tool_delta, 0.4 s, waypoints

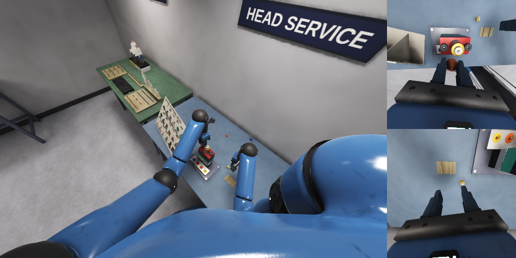R 269 791 291, 0 100 0, -80 0 59, 46. L 54 676 395, 10 99 -6, 52 -10 -85, 27. Base. Camera 1745, 0 80 60, 100 0 0

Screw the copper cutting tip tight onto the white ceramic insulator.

R501501500 L517508503511494501473 B500500500
